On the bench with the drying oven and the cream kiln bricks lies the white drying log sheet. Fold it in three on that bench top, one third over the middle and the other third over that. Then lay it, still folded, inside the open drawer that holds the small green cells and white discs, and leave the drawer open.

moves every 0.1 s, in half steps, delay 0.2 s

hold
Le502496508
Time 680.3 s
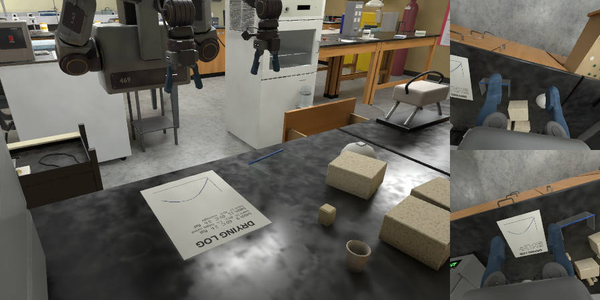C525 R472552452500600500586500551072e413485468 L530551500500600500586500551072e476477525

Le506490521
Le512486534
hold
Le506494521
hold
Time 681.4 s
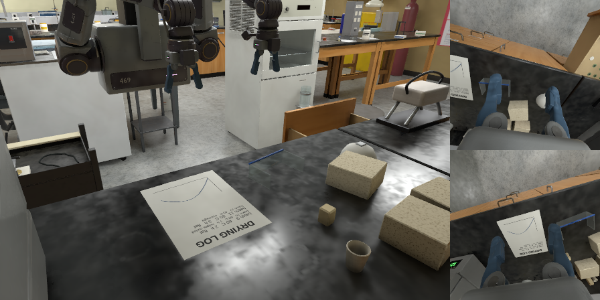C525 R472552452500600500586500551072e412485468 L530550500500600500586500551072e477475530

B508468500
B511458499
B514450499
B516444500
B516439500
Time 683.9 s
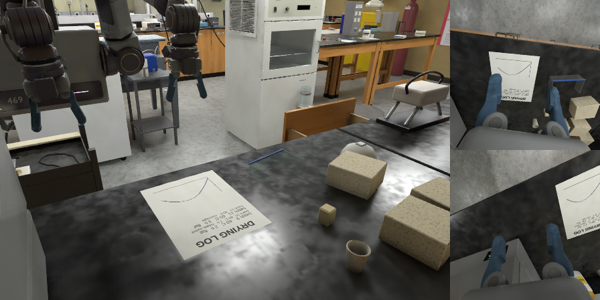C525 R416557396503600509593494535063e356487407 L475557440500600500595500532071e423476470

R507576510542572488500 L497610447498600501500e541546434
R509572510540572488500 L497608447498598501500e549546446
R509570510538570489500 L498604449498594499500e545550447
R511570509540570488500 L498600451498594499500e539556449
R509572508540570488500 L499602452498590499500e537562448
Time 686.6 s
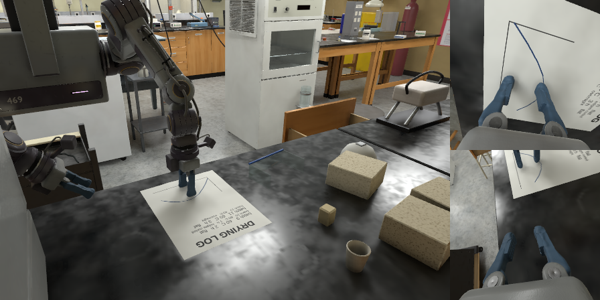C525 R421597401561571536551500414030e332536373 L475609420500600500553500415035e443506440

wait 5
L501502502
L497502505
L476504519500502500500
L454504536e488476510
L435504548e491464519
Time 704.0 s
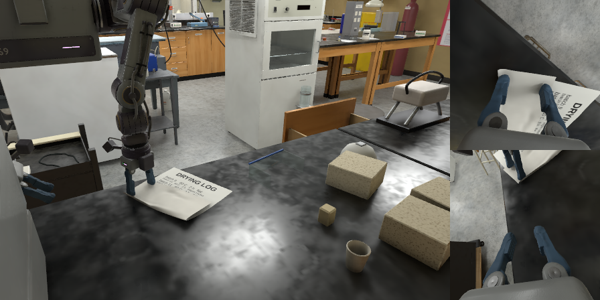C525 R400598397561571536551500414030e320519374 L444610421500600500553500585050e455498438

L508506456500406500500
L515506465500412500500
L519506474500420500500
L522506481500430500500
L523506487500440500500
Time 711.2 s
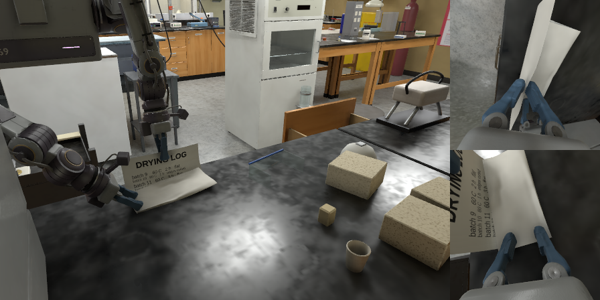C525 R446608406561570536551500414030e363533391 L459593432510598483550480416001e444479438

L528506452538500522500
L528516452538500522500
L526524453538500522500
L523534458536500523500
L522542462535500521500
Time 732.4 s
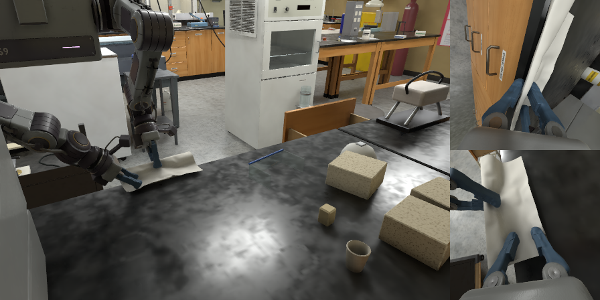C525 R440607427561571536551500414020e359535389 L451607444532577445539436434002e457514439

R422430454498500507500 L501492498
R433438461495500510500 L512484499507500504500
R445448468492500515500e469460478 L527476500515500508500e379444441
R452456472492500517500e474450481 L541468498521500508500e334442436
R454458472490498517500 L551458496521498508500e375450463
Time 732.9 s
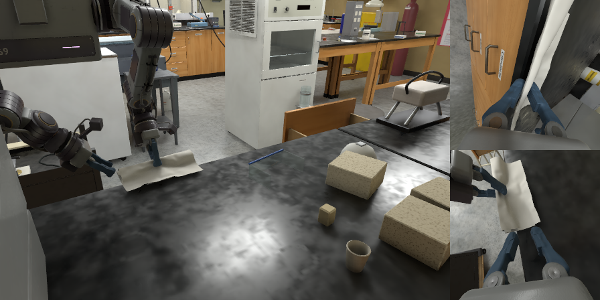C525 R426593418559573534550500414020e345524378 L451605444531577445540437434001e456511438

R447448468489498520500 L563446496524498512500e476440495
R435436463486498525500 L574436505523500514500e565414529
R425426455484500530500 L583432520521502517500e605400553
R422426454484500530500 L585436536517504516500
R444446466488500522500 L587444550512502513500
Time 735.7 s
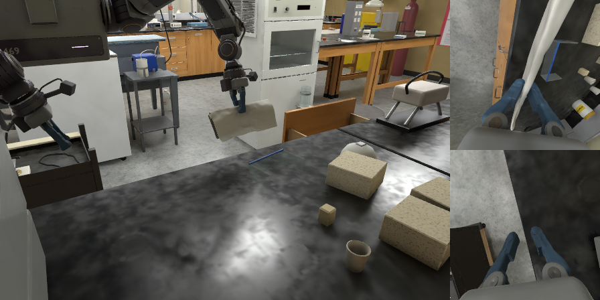C525 R412572411536591522550501414020e344499380 L514576480518593468547463420001e484481471

B493549499
B493554499
B492558499
B491562499
B491566498
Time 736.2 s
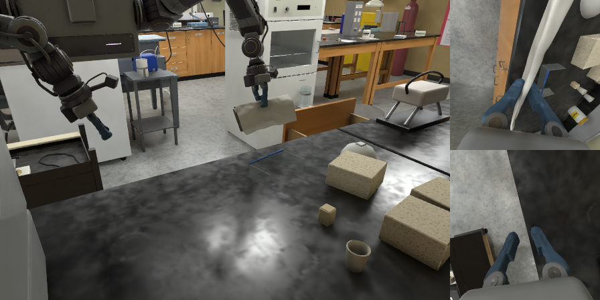C525 R432572427536591521550501413020e365499398 L534576495518593468547463420001e505481487

B490568498
B490570498
B490572499
B490573499
B490573498
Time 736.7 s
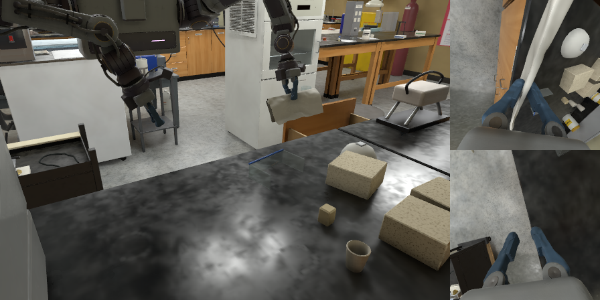C525 R457572447536591521550501413020e387499416 L560576515518593467546463420001e528481505

B490572498
B490571498
B490569498
B490567498
B490564499
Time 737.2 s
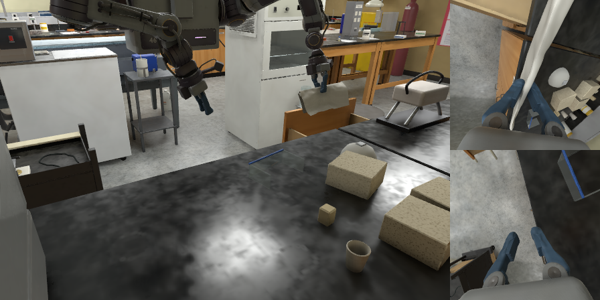C525 R491572473536591521549501413020e424499445 L594576540518593467546463419001e566481533

B491560499
B492556499
B493552499
B494547499
B494542499
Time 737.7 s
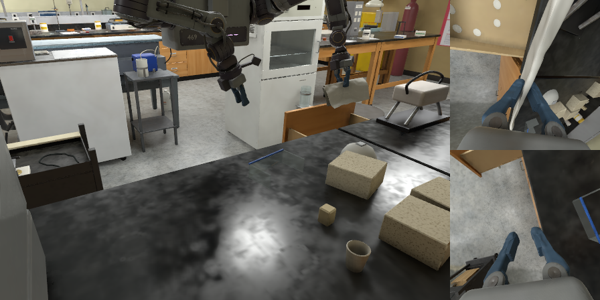C525 R517572493536591521548501413020e449499464 L621576560518593467545463419001e591481552

B495536499
B496529499
B497523499
B497516500
B498510500
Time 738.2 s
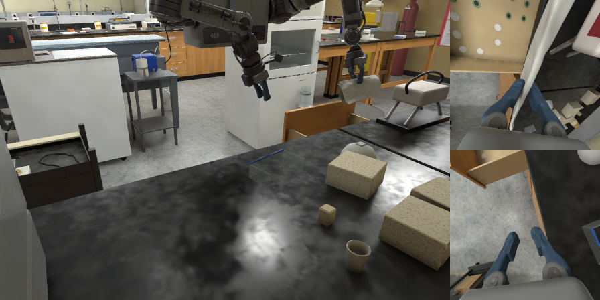C525 R533572505536591521548501412020e464499476 L637576571518593467545463419001e606481562

hold
hold
hold
hold
hold
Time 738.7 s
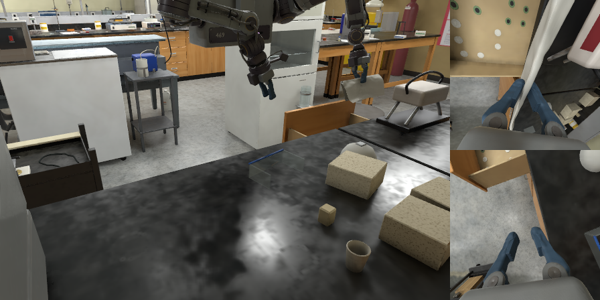C525 R536572507536591521548501412020e466499477 L640576573518593467545463419001e608481564

hold
R500504500 L500504500
R500516500e500516500 L500516500e500516500
R500532500e500532500 L500532500e500532500
R500550500e500548500 L500550500e500548500
R500562500e502558499 L500562500e502560501
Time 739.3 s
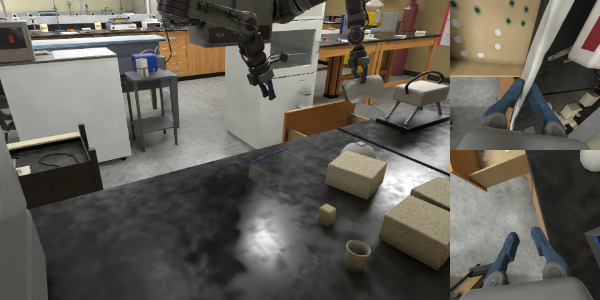C525 R536573507536591521548501412020e466501477 L640578573518593467545463419001e608483564

R500566500e502562499 L500566500e504564501
R500558500e500558500 L500558500e502558499
R500552500e500552500 L500552500e500552500
R499552498e500552500 L500552500e500552500
R500552500e500552500 L500552500e500552500
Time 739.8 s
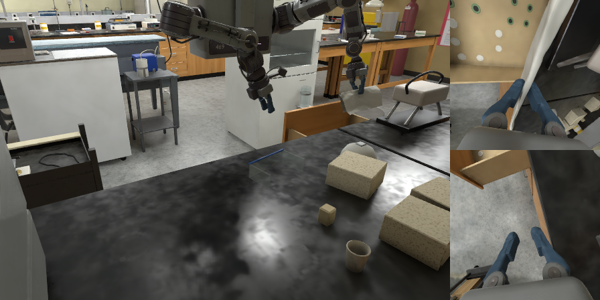C525 R536586507536591521548501412020e466514477 L640590573518593467545463419001e608495564

R500552500e500552500 L500552500e500552500
R500550500e500550500 L500550500e500550500
R500548500e500550500 L500548500e500548500
R500546500e500546500 L500546500e498546501
R500538500e498544501 L500538500e494542500
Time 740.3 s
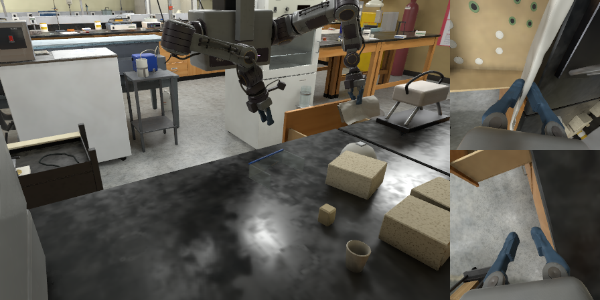C525 R536597507536591521548501412020e466524477 L640602573518593467545463419001e608506564

R500524500 L500524500
hold
hold
hold
hold
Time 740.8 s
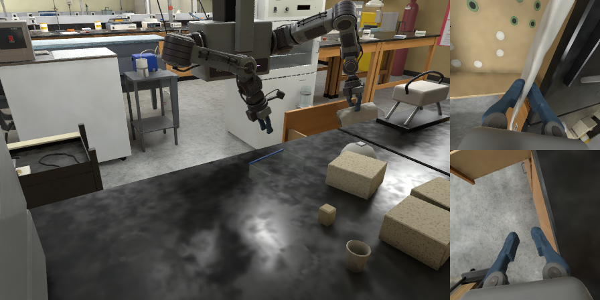C525 R536603507536591520548500412020e466530477 L640607573518593467545463419001e608511564

hold
R500502500 L502508501
L508542506498498499500
L517582510495498497500
L523610514492498494500
L525620516491496492500
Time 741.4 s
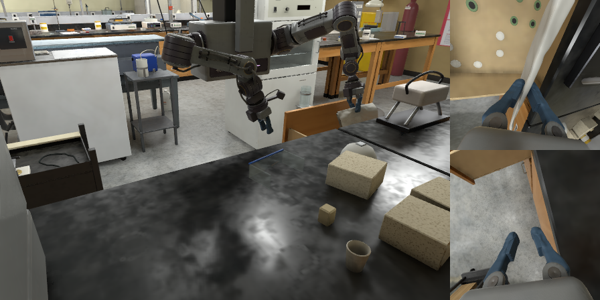C525 R536603507536591521548501412020e466530477 L640611574518593467545462419001e611516566

L525620516491496492500
L524616510492496494500
L523616500490498493500
L522618489487498491500
L519620480486498489500
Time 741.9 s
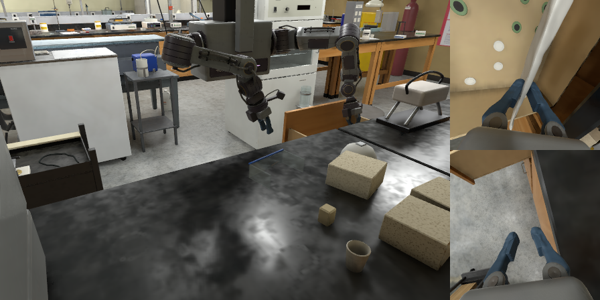C525 R536603507536591521548501412020e466530477 L645634576521590462545456422001e618534574

L518618476485498490500
L513604480484498488500
L509588489485498490500
L502572499486498489500
L498562507487498491500
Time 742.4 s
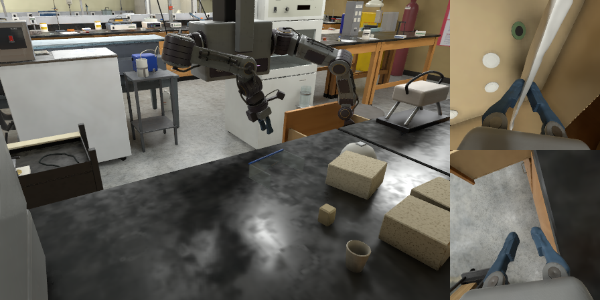C525 R536603507536591521548501412020e466530477 L649659572526584453542446427001e617559583

L495548510
L493538510493500496500
hold
L497510503
hold
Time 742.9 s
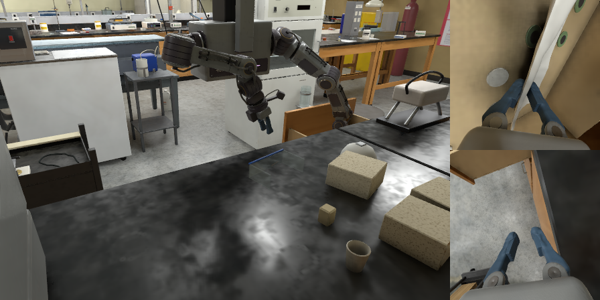C525 R536603507536591521548501412020e466530477 L649672573531578446540438432001e608577591

hold
hold
hold
L500498500500498500534
L500494500
L499490502
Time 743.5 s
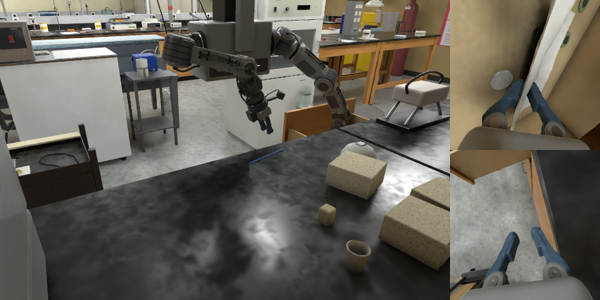C525 R536603507536591521548501412020e466530477 L649673573532578446539437433001e608578592

L497488505505500503500
L492492515510500507500
L486496525518500511500
L480502533525500516500
L480498537532500518500
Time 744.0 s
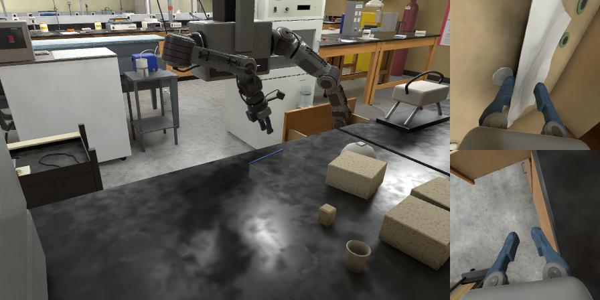C525 R536603507536591521548501412020e466530477 L648671574530580449541441431035e610574589

L480474533533502520500
L483442528532500518536
L487412518525500516500e532390451
L486394510518500511500e528380459
L485388504513500509500
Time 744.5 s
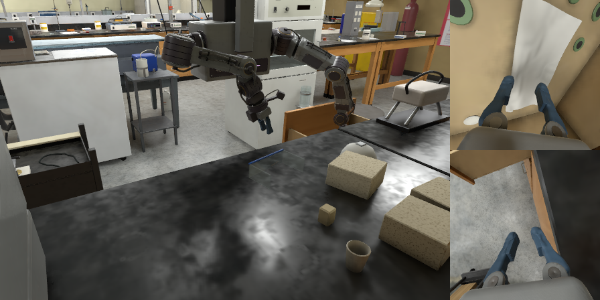C525 R536603507536591521548501412020e466530477 L644666581520593468547462420038e615564582

L484386503510500507500
L485386500510500507500
L486384502510500507500
L486384502510500507500
L486384502510500507500
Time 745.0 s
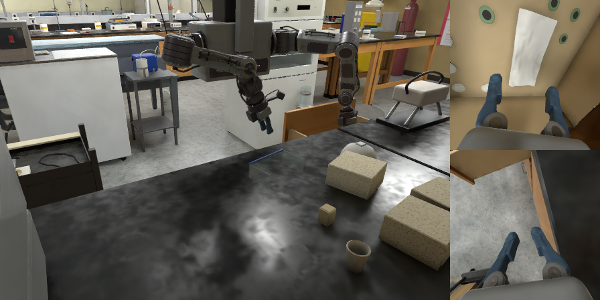C525 R536603507536591521548501412020e466530477 L640639582514596478549474417072e617534571

L486386502510500507500
L488392501510500507500
L492424500
L496460499
hold
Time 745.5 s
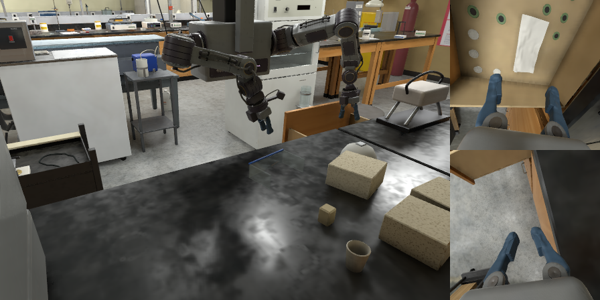C525 R536603507536591521548501412020e466530477 L637616583510598485551482416072e610515564

hold
hold
hold
hold
hold
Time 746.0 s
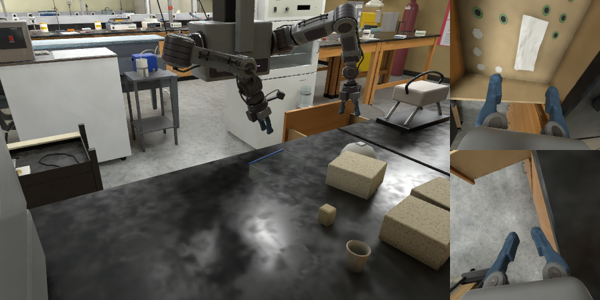C525 R536603507536591521548501412020e466530477 L637615583509598485551483415072e609514564

hold
hold
hold
hold
hold
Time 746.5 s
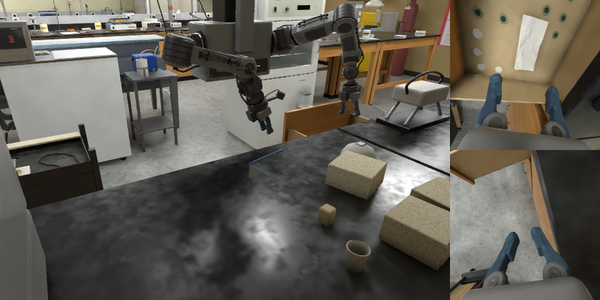C525 R536603507536591521548501412020e466530477 L637615583509598485551483415072e609514564

done
